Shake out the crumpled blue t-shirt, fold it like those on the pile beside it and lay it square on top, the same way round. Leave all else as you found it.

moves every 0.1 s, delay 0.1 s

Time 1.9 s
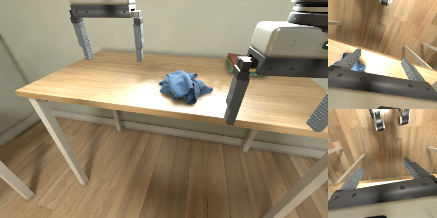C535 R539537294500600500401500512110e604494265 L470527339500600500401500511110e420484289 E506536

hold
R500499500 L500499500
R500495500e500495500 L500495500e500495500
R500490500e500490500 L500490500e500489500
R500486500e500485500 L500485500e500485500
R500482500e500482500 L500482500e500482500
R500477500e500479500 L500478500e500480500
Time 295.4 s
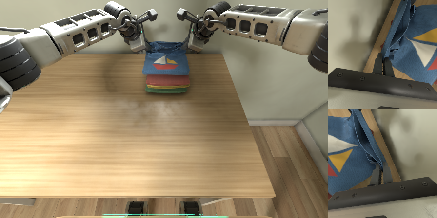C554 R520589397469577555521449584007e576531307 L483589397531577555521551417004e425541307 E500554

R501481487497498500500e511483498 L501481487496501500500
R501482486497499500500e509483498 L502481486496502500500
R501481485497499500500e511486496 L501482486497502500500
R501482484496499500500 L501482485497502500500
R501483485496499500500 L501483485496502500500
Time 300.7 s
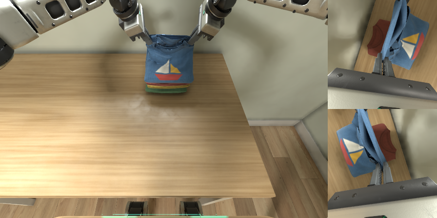C554 R523577382465587534513469594007e584523304 L486577382535587534512532406004e421533307 E500554

R499512511502500500500 L498512510502499500500
R499513511 L498513510
R498514509501500500500 L498513510501499500500
R498513509502501500500 L498513509502499500500
R498514508 L498514508
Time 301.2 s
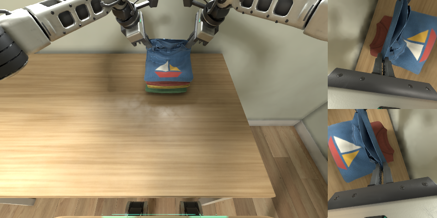C554 R521584388465586537513466593007e578528307 L485584388534586537514535407004e425537307 E500554

R499514508502501500500 L498514508501499500500
R499512506 L498511506501499500500
R499509504 L499508504
L499505502501500500500
hold
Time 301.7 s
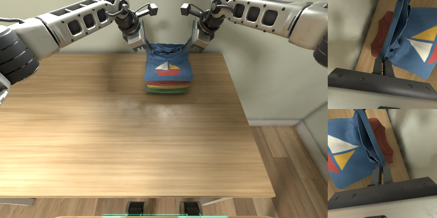C554 R521590391465585538514464592007e575532307 L484590391534585539515536408004e428540308 E500554

R500500500
hold
R500501500
R499503501 L500502501
R499506502 L499505503
R499509503 L499509504
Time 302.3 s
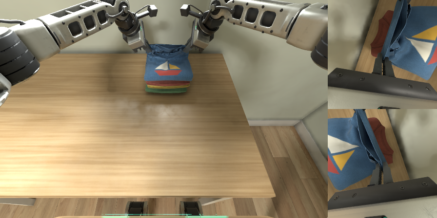C554 R521591391465585538514464592007e574533308 L484591391534585539515536408004e428540308 E500554

R499512504501500499500 L499511504
R498513505 L499513504
R499513504500500500500 L499513504
R499513504 L499513504499500500500
R499513504499500500500 L499512504
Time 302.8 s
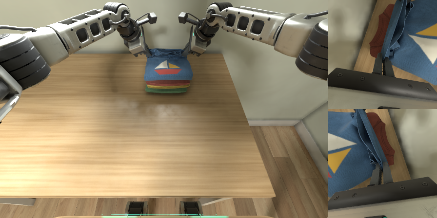C554 R520598394465585539514464592007e569537308 L483598393534586539515536408004e433543308 E500554

R499511502 L499511503
R500509501 L500509501499500500500
L500507500
R500507500
hold
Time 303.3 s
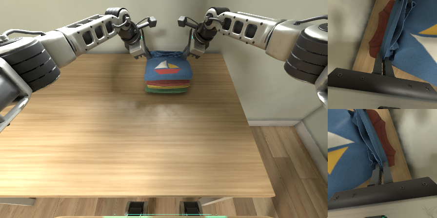C554 R520600395465585539514464592007e567539309 L483600395535585538515535408004e435544308 E500554

hold
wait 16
R500505502498499499500 L500503502499500501500
R501504504 L500501504
R500504506500500500500 L500501507501499501500
R500503507502501500500 L500501508503499501500
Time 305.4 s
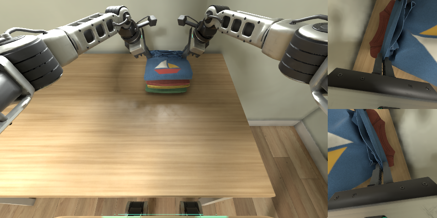C554 R520600396465586538513465593007e563539309 L483600396534586539515536408004e437544309 E500554

R501503505
L499502503
hold
hold
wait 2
R500501504501501499500 L499500503501499500510
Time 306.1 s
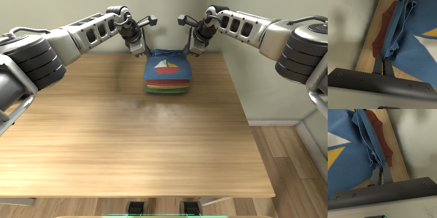C554 R520600397465585539514463592007e563539309 L483600397534585540515537408004e438544309 E500554

R500499506502502499513 L499498506502499500516
R501497507503502500500 L500496507503499500500
R501496506503501500500 L501496505503499500500
hold
L500499502
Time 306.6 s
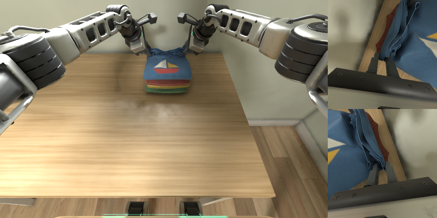C554 R520598400466584543516460590020e562539309 L483598399533583544517541410020e438543309 E500554

R500500501
hold
hold
hold
hold
R500500505502501500500 L500500505502499500500
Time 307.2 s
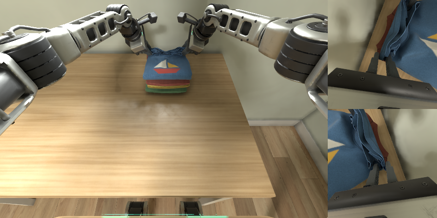C554 R520598400466584543516460590020e562539309 L483598400533583544517541410020e439543309 E500554

R499499510505502500500 L500500510504498500500
R499497512507503500500 L500498512506497500500
R500495512507503501500 L500496512507497500500
R501490508505502501500 L499491508505498500500
R502486503503501500500 L498486503
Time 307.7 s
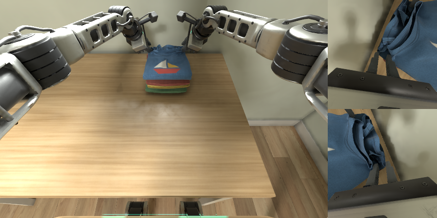C554 R520595405468578553520451585020e561539309 L483596405531579553521549415020e441543309 E500554

R503484501 L497483500501500500500
R504484500 L497484499
R503485498 L497486499
R504486497499500500500 L497486497499500500500
R504487494 L496487494
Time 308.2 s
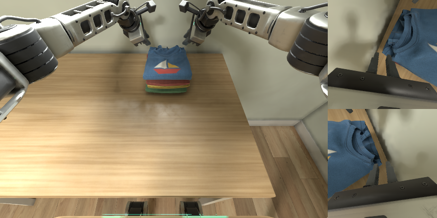C554 R522587405468578554520450584020e566533309 L481587404531578554521550416020e435539309 E500554

R504488492498499500500 L496488492498501500500
R504488490 L496488490
R504488489e517487497 L496488488
R505489487499499500500e518487496 L496490487499500500500
R504490486498499500500e516490495 L496490486498501500500
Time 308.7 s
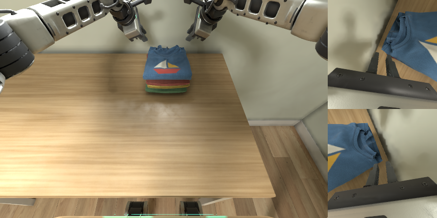C554 R524580399468579552519452586020e575527307 L479580399531580552520548415020e426536308 E500554

R504493488e512491497 L497492488
R503495491499500500500e509492497 L497495491
R501498495e506498497 L499498495499500500500
R500499499e501501500 L500499499
hold
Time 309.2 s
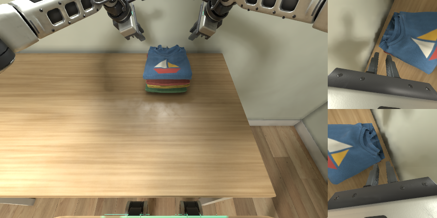C554 R525578395468580550519453586020e580525306 L478578395532580550519546414020e421534307 E500554

hold
hold
hold
R501500500 L501500500500497498500
R503500500 L502500501500493497500
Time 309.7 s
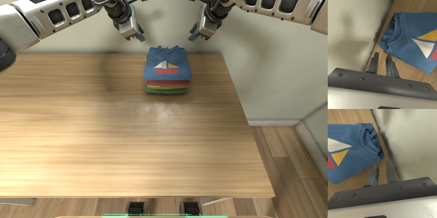C554 R525578395468580550519453586020e580525306 L478578395532580551522546414020e421535307 E500554

R505500500 L503501501500489496500
R505500500 L505502501501486495500
R506500500 L505503501501484495500
R505500500 L505503502500484494500
R505500499 L505502502500484494500
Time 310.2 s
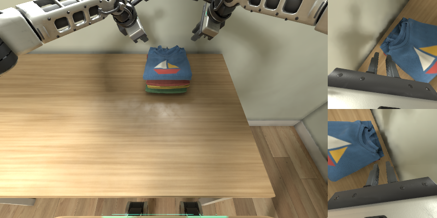C554 R528578395468580550519453586020e581525305 L480579395525577558545544422020e421535307 E500554

R504500499 L505503501500484495500
R504500500 L505504501500484495500
R503500501500500500503 L505504502501484494500
R503500501 L504504502501484494500
L505504501500485494500
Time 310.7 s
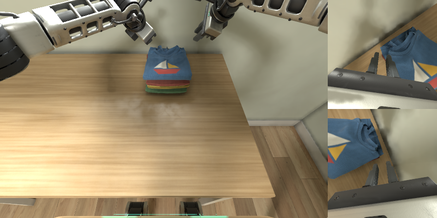C554 R530578395468580550519453586023e583525305 L483581396514575565573537442020e426537308 E500554

L504505501500484494500
L505505501500484495500
L505506502500484495500
L505506502501484494500
L505507502501484494500
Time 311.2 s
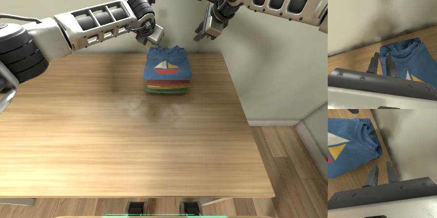C554 R530578395468580550519453586023e583525305 L485584397503574568589529465020e432539309 E500554

L505508503500485495500
L505508503500485495500
L505508503501484494500
L505509503501484494500
L505509503500485495500
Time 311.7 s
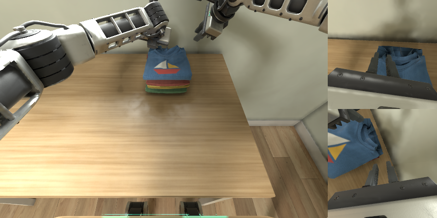C554 R530578395468580550519453586023e583525305 L488589399489573567598518496020e446542309 E500554

L504508502500488496500
L503506501500491497500
L501503501
hold
hold
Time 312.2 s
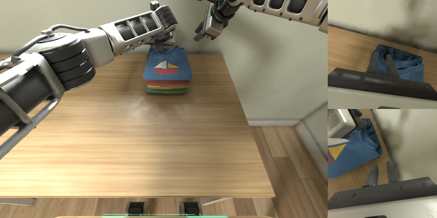C554 R530578395468580550519453586023e583525305 L490591400483574565599513510020e454542308 E500554

hold
L500502501
L500505502
L501508502
L502509503
L501510504
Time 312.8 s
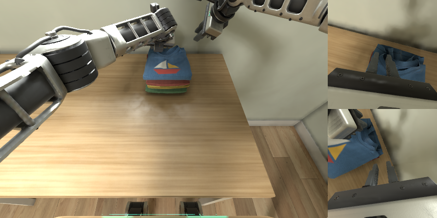C554 R530578395468580550519453586023e583525305 L490594400484574565599513510020e457543307 E500554

L501510503
L501508502
L501505502
L500503501
L500501500
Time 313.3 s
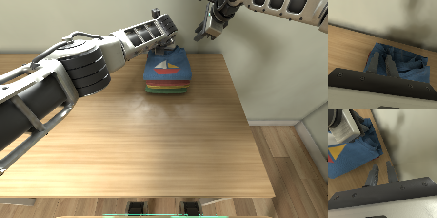C554 R530578395468580550519453586023e583525305 L490598402483574565599513510020e462544306 E500554

hold
hold
L500500500500499500490
L500500500500499500490
L501500500500500500491
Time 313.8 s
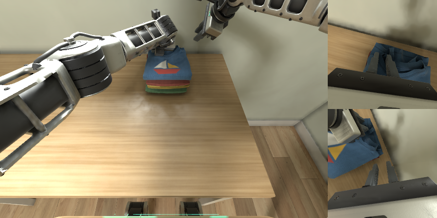C554 R530578395468580550519453586023e583525305 L490598402483574565599513510019e462544306 E500554

L500500501500500500495
L500500500500500500495
hold
L499500500
hold
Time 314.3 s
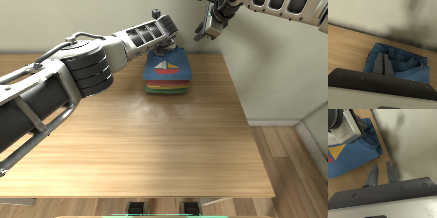C554 R530578395468580550519453586023e583525305 L490598402483574565599513510002e463544306 E500554

hold
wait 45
L500498501
L500496501
L500494502
L499494504501501499500
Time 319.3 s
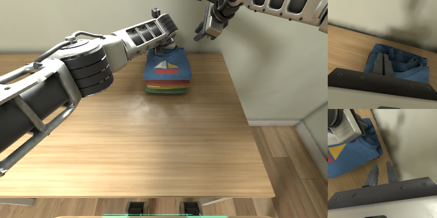C554 R530578395468580550519453586023e583525305 L490597402483574565599513510002e463544306 E500554

L499495506502502498500
L498496507502502497500
L499498506502502497500
L499499505502502498500
L499500503
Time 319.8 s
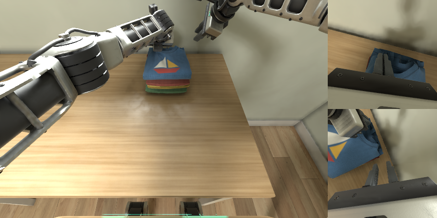C554 R530578395468580550519453586023e583525305 L490595405488573568599509508002e460543307 E500554

hold
hold
hold
L500500502501501499500
L500500503
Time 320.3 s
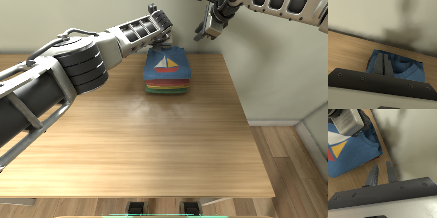C554 R530578395468580550519453586023e583525305 L489595406489572568599508507002e460543306 E500554

L499502504502502498500
L501502505503503497500
L499504505
L500505504
L501505502
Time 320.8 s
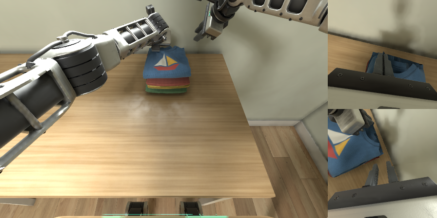C554 R530578395468580550519453586023e583525305 L489596409494570571600505504002e462544306 E500554

L500504501
hold
hold
hold
hold
L500500500500500500506
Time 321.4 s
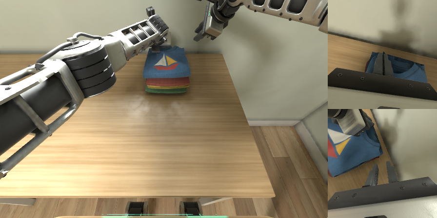C554 R530578395468580550519453586023e583525305 L489597409494570571600505504002e464544305 E500554

L500499500500500500512
hold
L500499500
hold
hold
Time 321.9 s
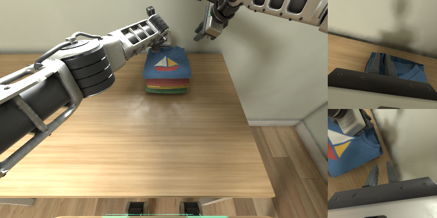C554 R530578395468580550519453586023e583525305 L489597409494570571600505504014e463544305 E500554

hold
L500495500
L500489499499500500503
L499484498499501499500
L499481496499501499508
L497479495497502498500
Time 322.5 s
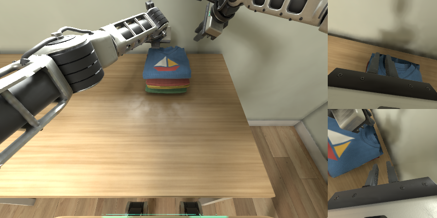C554 R530578395468580550519453586023e583525305 L489590408495571570600504503022e455542308 E500554

L497480494496504496504
L495481492496504495500
L494481490496504495505
L493482488495504495500
L492484486495504496500
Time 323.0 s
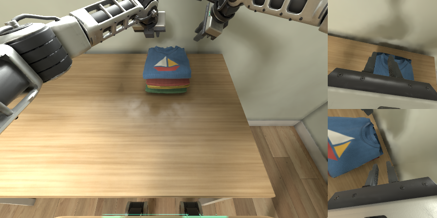C554 R530578395468580550519453586023e583525305 L486580403506576564600496496031e440539309 E500554

L492487488497504497500
L494491491498502497500
L497496496498501498500
L500499499499501500503
hold
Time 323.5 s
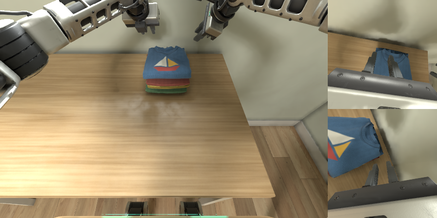C554 R530578395468580550519453586023e583525305 L484575399512579561599492492033e433538309 E500554

hold
hold
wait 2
L503501494500499500507
L507501488501499500524
L511503481501499501500
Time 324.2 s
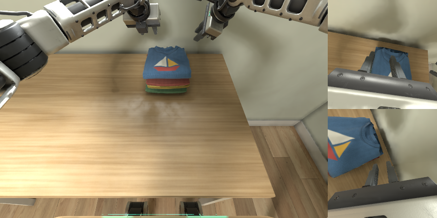C554 R530578395468580550519453586023e583525305 L485576397511578561599492492055e432538309 E500554

L514505476501498502516
L515507475
L514509476501498501515
L514510476502498502500
L515510476502499502508
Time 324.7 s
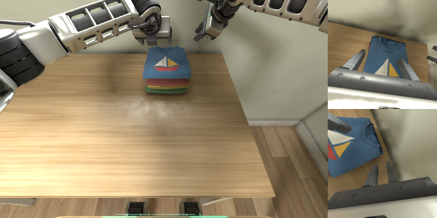C554 R530578395468580550519453586023e583525305 L493579383506577564600495496089e430542308 E500554

L514512477501499501500
L513514478501498501509
L512516478501498502500
L511518479501499502504
L510515484501499502500
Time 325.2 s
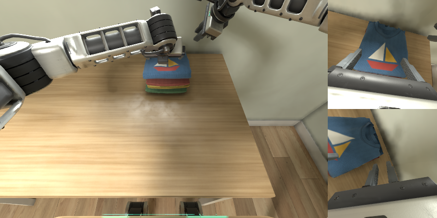C554 R530578395468580550519453586023e583525305 L500587370502575566600498498110e432547307 E500554

L507512489
L503506495
L500502498500500500500
hold
L500500500
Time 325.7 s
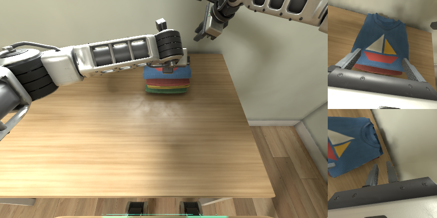C554 R530578395468580550519453586023e583525305 L502591367501575567600500499110e433549306 E500554

hold
L500502500
L500505500
L500506500
L500506500
L500506500
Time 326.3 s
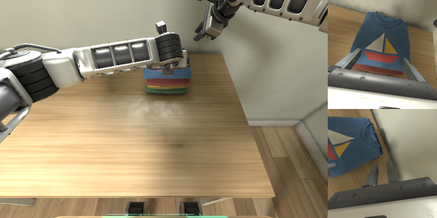C554 R530578395468580550519453586023e583525305 L502593367501575567600500499110e433550306 E500554

L500505500
L501505500
L501506500
L500505500
L500504500
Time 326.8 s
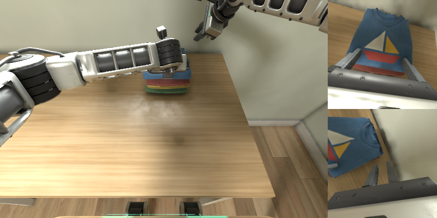C554 R530578395468580550519453586023e583525305 L502596367501575567600499499110e434551306 E500554

L499504500
L500504500
L500504500
L500504500
L500504500
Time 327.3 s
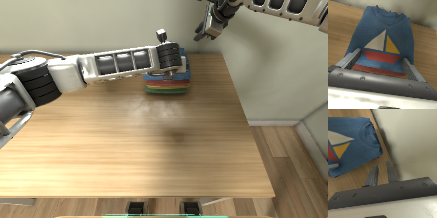C554 R530578395468580550519453586023e583525305 L502598367501575567600499499110e434552305 E500554

L500505500
L500505500
L500505500
L500505500
L500506500
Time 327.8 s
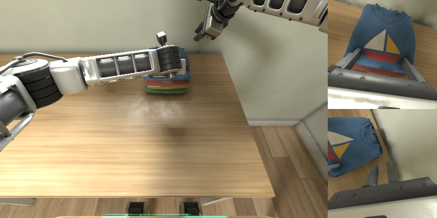C554 R530578395468580550519453586023e583525305 L502599368501574567600499499110e434553305 E500554

L500500500
hold
hold
L499501500500500500500
hold
hold
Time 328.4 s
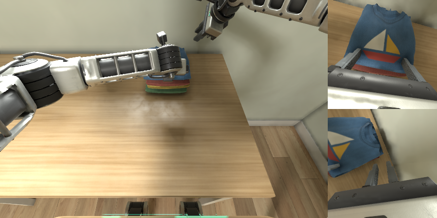C554 R530578395468580550519453586023e583525305 L502599368501574567600500499110e434553305 E500554

L500498499
L500494499
L500490500
L500486500500500500490
L500484500500500500490
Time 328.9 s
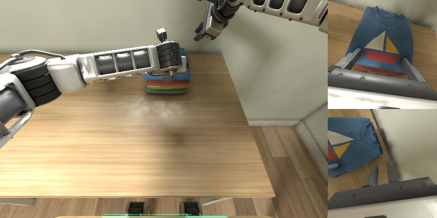C554 R530578395468580550519453586023e583525305 L502595367501574567600500499099e434551306 E500554

L500485501500500500490
L500488501500500501460
L500492501500500501460
L500496501500500500465
hold
